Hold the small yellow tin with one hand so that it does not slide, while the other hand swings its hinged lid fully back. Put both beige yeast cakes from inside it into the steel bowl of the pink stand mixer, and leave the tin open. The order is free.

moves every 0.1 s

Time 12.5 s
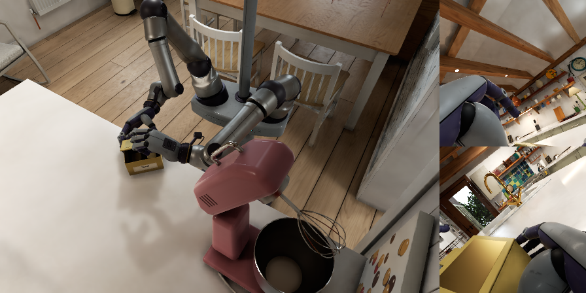C551 R429713428529523407404500470106t517485635i529618634m505617638r482616634 L432687408413545519546589503024t516481637i525418639m506464599r489469588

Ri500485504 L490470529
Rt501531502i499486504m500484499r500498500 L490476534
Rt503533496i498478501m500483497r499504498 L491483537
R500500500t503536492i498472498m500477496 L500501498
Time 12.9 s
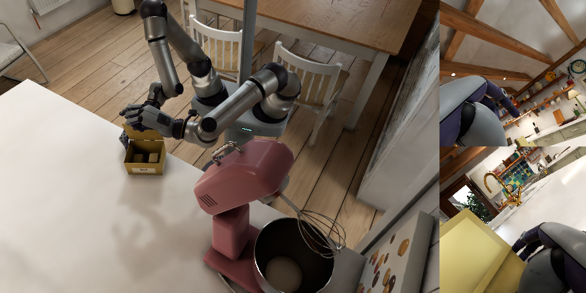C551 R429713428529524407405501470069t516515638i527602638m506599638r483607636 L428677420413545519546589504024t516481637i525418639m505464599r489469588

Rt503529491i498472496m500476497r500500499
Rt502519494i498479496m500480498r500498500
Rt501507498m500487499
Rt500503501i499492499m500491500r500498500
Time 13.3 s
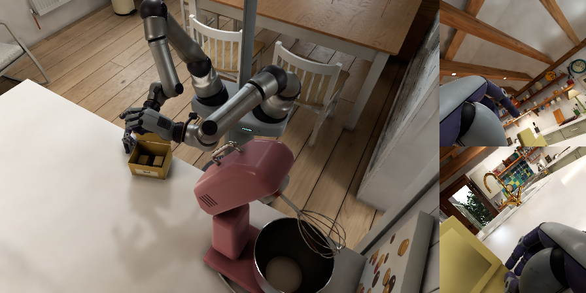C551 R429713428529524407405501470003t519550629i524569635m506569635r483608635 L429678418413545519546588504024t516481637i525418639m506464599r489469588

Rt499499502i500496500m500494501r500499500
R499497504t499488505i501507502m500506503r500503499 L501495497499499500500
R497493511t497462508i503527503m500535503r499512496 L503488494497497500500
R495493511499498500500t496436500i505553497m500555497r498515494 L505481494496496499500
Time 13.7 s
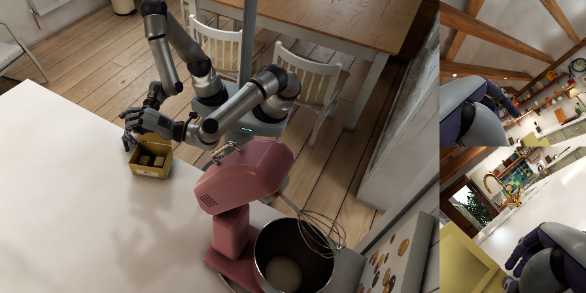C551 R428712430529523407404500470022t517537635i525576637m505575638r483611634 L429676417412545516546589503024t516481637i525418639m505464599r489469588

R494495507499495500500t499438493i505553492m500551493r498518492 L507476495495495498500
R493496503499492500500t500459489 L508475502495494497500
R492496500499490501500t500481492i502515494m500516494r499508496 L508478511496493496500
R492497498500488502500t500493497m500507497 L508483519497493495500
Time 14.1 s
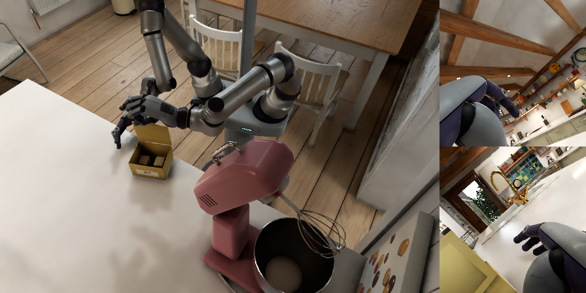C551 R426710432539522411408499460106t516476628i530628630m506626631r481629626 L432666417413550505550587501024t516481637i525418639m506464599r489469588

R492498497500488502500 L509489524498494495500
R493498497500488503500 L508495526499494496500
R493498496501488503500 L507499527499494495500
R493498494501488503500 L506504527499495495500
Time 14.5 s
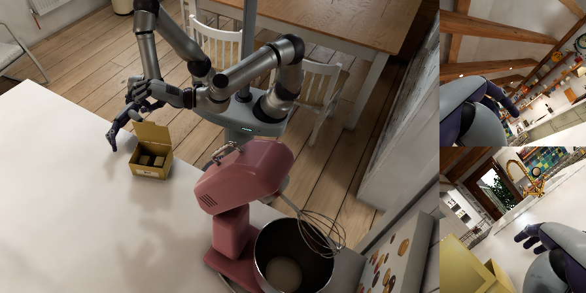C551 R424709430554525420418496443106t516473628i530629629m506630629r481630625 L436663428417556496556583504024t516481637i525418639m506464599r489469588

R495498493500488502500 L507508526500495495500
R495499493500488502500 L506510523500495495500
R495499493500488502500 L504509522500496495500
R495500491500488501500 L503509518500497495500
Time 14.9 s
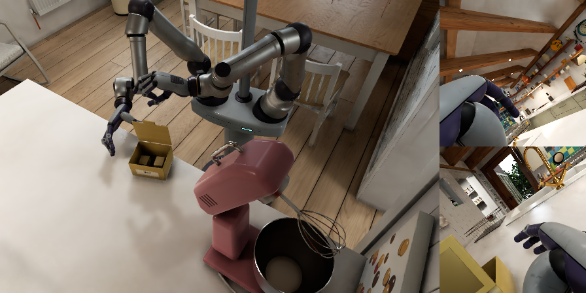C551 R422708428566527430428494430106t516473628i530629629m505630629r481630625 L439667437421561490560580508024t516481637i525418639m506464599r489469588

R496500490500488500500 L503507513500498496500
R496500490501488500500 L502505507
R496500490501487500500
R497501489501486500500 L500500500500500500500
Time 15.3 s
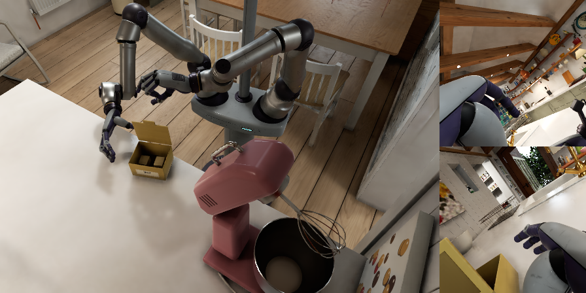C551 R421708424580528446445495416106t516473628i530629629m505630629r481630625 L440669441424564488563577509024t516481637i525418639m505464599r489469588

R497501489501486500500
R496500488502486502500
R497500487502486504500
R497500486503486505500
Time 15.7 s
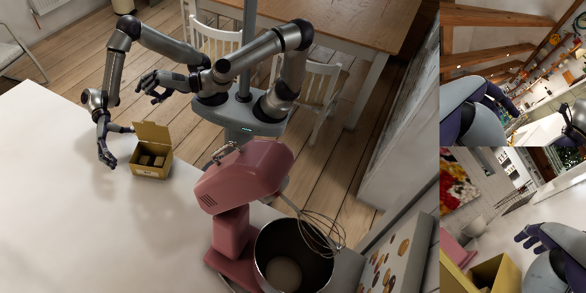C551 R420709420588532466465497406106t516473628i530629629m505630629r481630625 L440669441424564488563577510024t516481637i525418639m505464599r489469588

R498499487504487506500
R498499490504490506500
R499500493503494505500
R500500496502497503500
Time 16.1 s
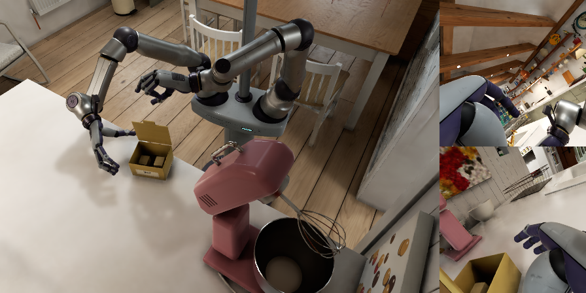C551 R419709416589541482480500402106t516473628i530629629m506630629r481630625 L440669441424564488563577510024t516481637i525418639m505464599r489469588

R500500498500498502500
hold
hold
R509504499500501500500
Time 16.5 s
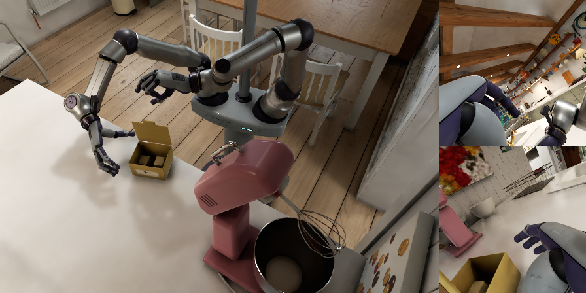C551 R419709416589543484482500402106t516473628i530629629m506630629r481630625 L440669441424564488563577510024t516481637i525418639m506464599r489469588

R519508497500502501500
R525509496500502500500
R524508496
R519506497
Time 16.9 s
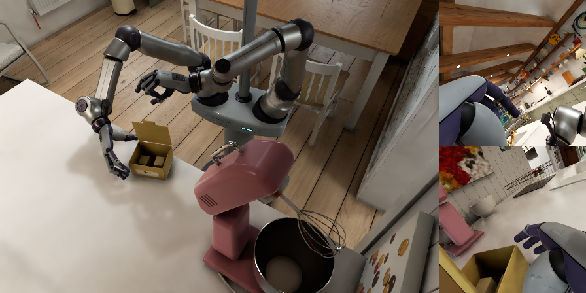C551 R428713414588543482480500402106t516473628i530629629m506630629r481630625 L440669441424564488563577510024t516481637i525418639m505464599r489469588

R514502497
R507500498
R503500499
hold
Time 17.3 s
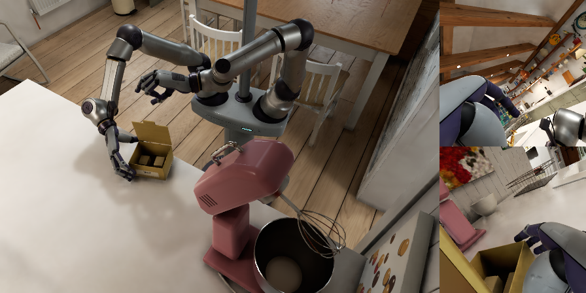C551 R432714413588543482480500402106t516473628i530629629m505630629r481630625 L440669441424564488563577510024t516481637i525418639m506464599r489469588

hold
Rt500503501i500496502m500497502r500497502
Rt501506503i499494504m500495504r501495504
Rr501495504
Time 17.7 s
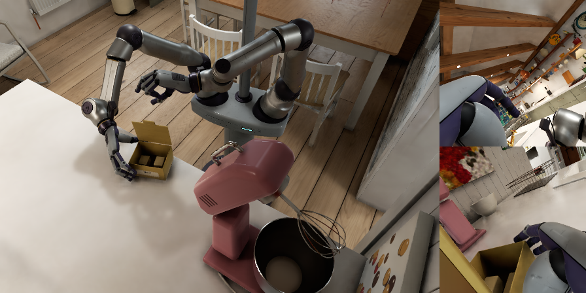C551 R432714413588543482480500402106t516476629i530626631m506627631r481628627 L440669441424564488563577510024t516481637i525418639m505464599r489469588

Ri499496503m500495503r501495503
Rt500501501i499495503m500494503r501494503
Rt500501501i499495503m500494503r501494503
Rt500502501i499495503m500495503r501495503
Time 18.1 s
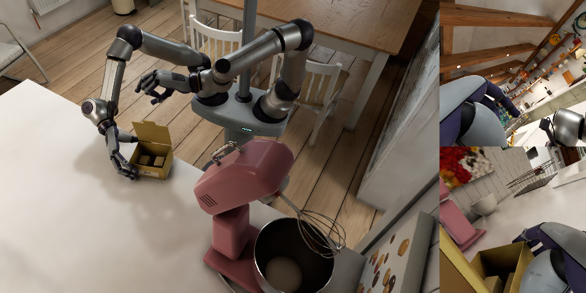C551 R432714413588543482480500402106t517479631i529621634m505621635r482622631 L440669441424564488563577510024t516481637i525418639m505464599r489469588

Rt500503502i500500499m500496503r500496503
Rt500504503i500501499m500495502r500496502
Rt500504503m500495501r501495501
Rt500505502m500495500r501494500
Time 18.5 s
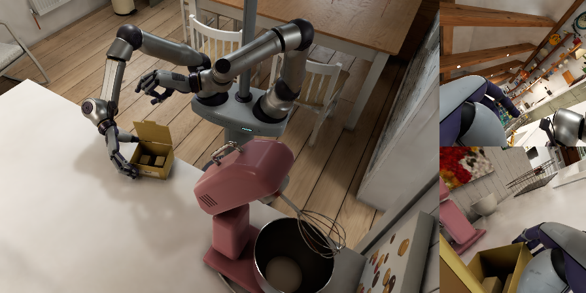C551 R432714413588543482480500402106t517482634i529620634m506615638r482615634 L440669441424564488563577510024t516481637i525418639m505464599r489469588

Rt500501500i500501500m500495500
Rt500499499m500495500r500495500
Rm500495500r500495500
Rm500495500r500495500
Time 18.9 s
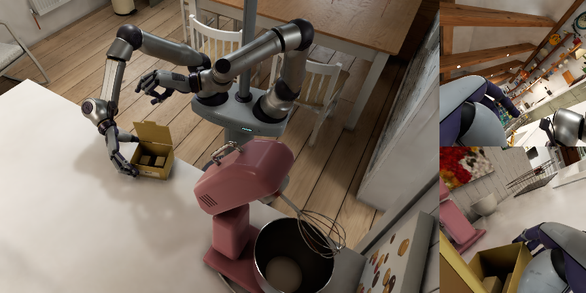C551 R432714413588543482480500402106t517484634i529621634m505610638r483610634 L440669441424564488563577510024t516481637i525418639m506464599r489469588

Rm500495500r500495500
Rm500495500r500495500
Rt500505501i500496501m500499500r500502500
Rt500515504i499491503m500497500
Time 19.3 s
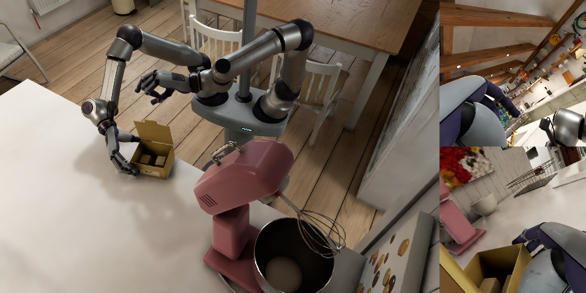C551 R432714413588543482480500402106t517483633i529620635m506605638r483605634 L440669441424564488563577510024t516481637i525418639m505464599r489469588

Rt500523505i499487504m500495500
Rt500522504i499488503m500492500r500499500
Rt501519504i499488504m500486500r500496501
Rt501519504i499488504m500485499
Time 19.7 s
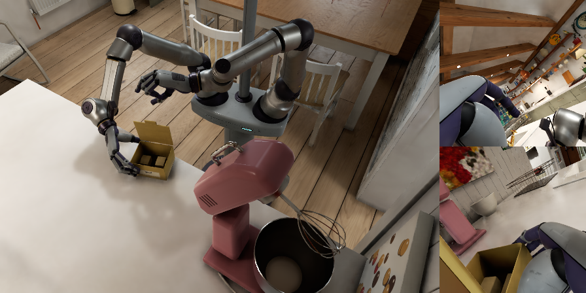C551 R432714413588543482480500402102t516492636i528613637m505607638r483607634 L440669441424564488563577510024t516481637i525418639m505464599r489469588

R499500500
R497499501500498500500t501523504m500488499r500499500
R494499502501495500500
R492500502501492500500
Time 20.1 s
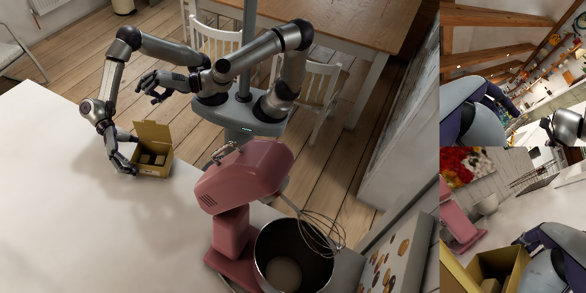C551 R431713413589543483482500402106t516488635i529616637m505605638r483606634 L440669441424564488563577510024t516481637i525418639m506464599r489469588

R490500503500490500500
R489500504500490500500
R490500504500490500500
R491500503500491499500t503523505
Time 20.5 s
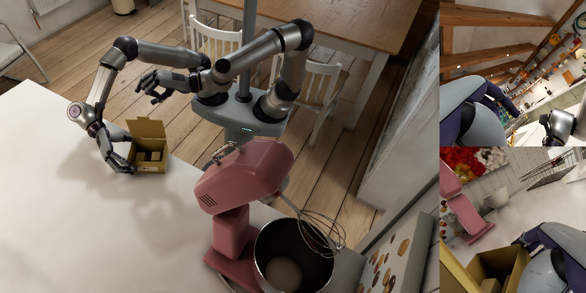C551 R426713416590543498498499400106t516488635i529616637m506605638r483606634 L440669441424564488563577510024t516481637i525418639m505464599r489469588

R491500503501491499500 L499501500
R492499502501491500500 L495506499
R492499502500492500500 L492512497
R493500502500494500500 L490515496
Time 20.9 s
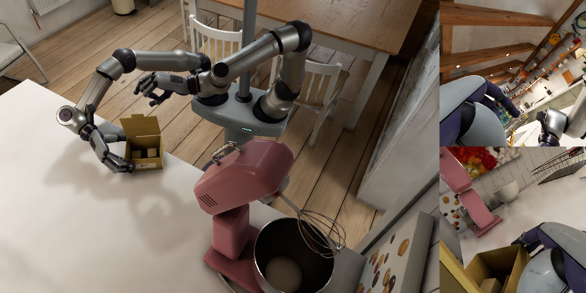C551 R423713417590543510511500401106t516486635i529616637m505605638r483606634 L438672441424564488563577509024t516481637i525418639m505464599r489469588

R495500502500495500500 L490515497
R497501502500496500500 L491513497
R497502501501497500500 L493510497
L495506498
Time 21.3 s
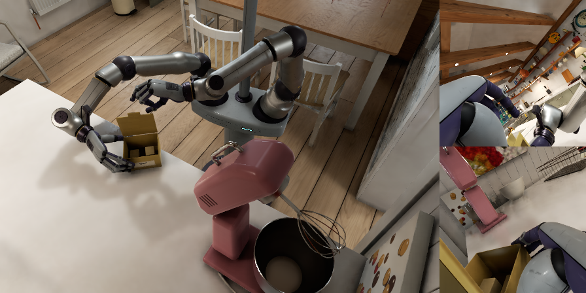C551 R421713418589543515517500401106t517486635i529616637m505605638r483606634 L434678440424564488564577509024t516481637i525418639m505464599r489469588

hold
hold
hold
Rt502521505i499487504m500491500r499500500 L502501492
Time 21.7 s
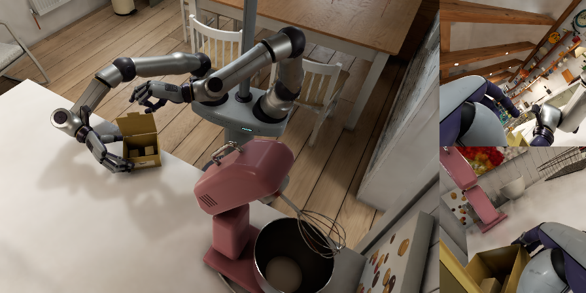C551 R421713418589543516517500402106t517486635i529616637m506605638r483606634 L434678439424564488563577510024t516481637i525418639m506464599r489469588

Rt502519504i499489503m500492500 L503502484501500501500
Rt502517504i499489503r499501500 L504503480502503502500
Rt502515504i499489503m500494500r500499500 L504504478503507504500
Rt501513504 L506509472503510506500
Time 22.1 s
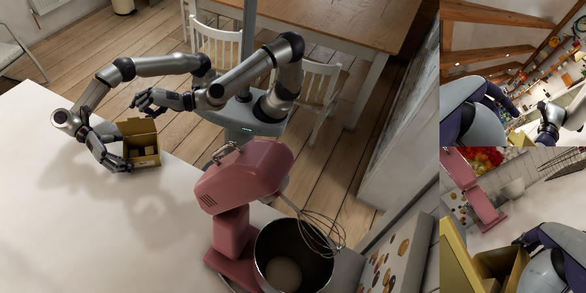C551 R421713418589543515517500401106t517486635i529618636m505605638r483607634 L435679433422563491562578509024t517481637i525418639m506464599r489469588

Ri499490503 L508514468504512507500
Rt501514504i499493502 L508519468504513507500
Rt501515504i500495502 L506523472504513507500
L505523479504511506500
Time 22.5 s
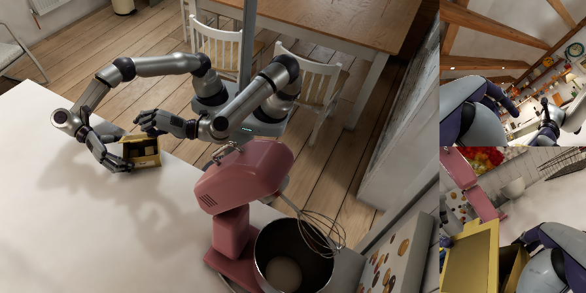C551 R421713418589543516517500402106t517484634i529617636m505606638r483606634 L438686419416553512554584502023t517480637i525418639m506464599r489469588

Rt501513504i499492503 L505520485503508505500
Rt500512503 L503516490502506504500
Rm500494500 L501513493502505503500
Rm500495500 L501512495502504503500
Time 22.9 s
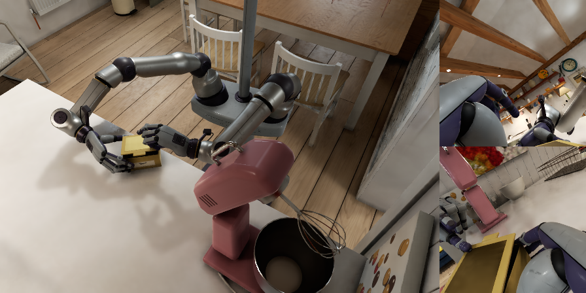C551 R421713418589543515517500401106t516485634i529617636m505605638r483606634 L439694415415548523549587500023t517480637i525418639m506464599r489469588

L502509495501503503500
L503505488
L503502481500501500500
L502509480
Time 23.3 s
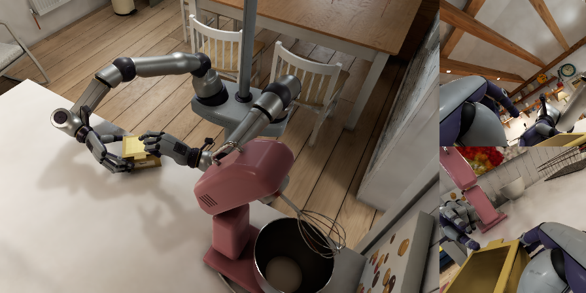C551 R421713418589543515517500401106t516486635i529617636m506605638r483606634 L441696410415545526547588499023t517480637i525418639m505464599r489469588

L500518484
L498520491
L496516498
L497509501
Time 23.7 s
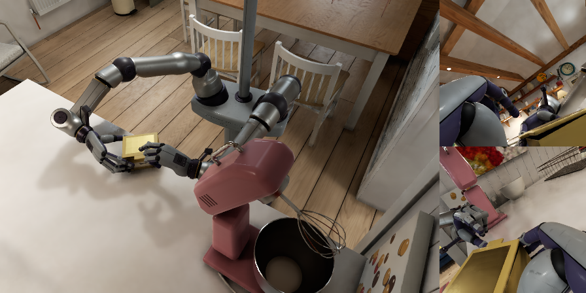C551 R421713418589543515517500401106t516486635i529617636m506605638r483606634 L440704405415545527547588499023t517480637i525418639m506464599r489469588

L499503501
hold
hold
L491499501
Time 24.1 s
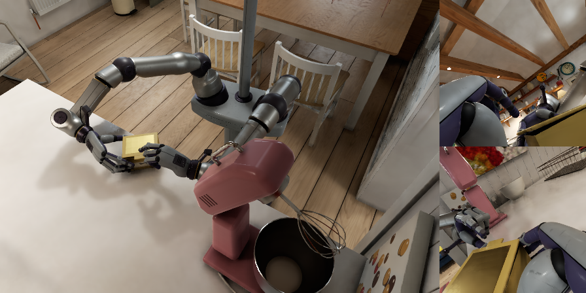C551 R421713418589543515517500401106t516486635i529617637m506605638r483606634 L440704406415545526547588499023t517480637i525418639m505464599r489469588

L483498502
L481499503
L485498502
L491493501
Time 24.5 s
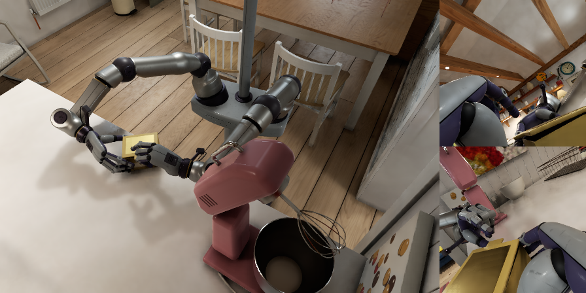C551 R421713418589543516517500401106t516486635i529617637m505605638r483606634 L433704407415546527547588499023t517480637i525418639m506464599r489469588

L495486500
L498478502
L499474505
L498470510
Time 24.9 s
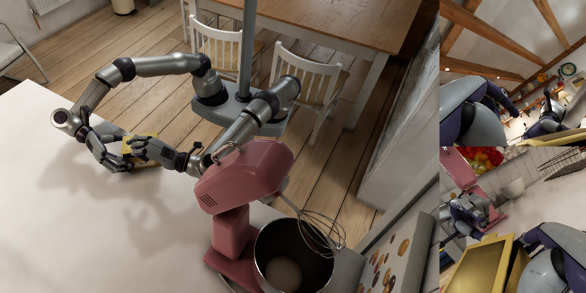C551 R421713418589543516517500401106t516486635i529617637m506605638r483606634 L431697407415545526547588499024t517481637i525418639m505464599r489469588

L496469515
L496470520
L497473524
L497477527
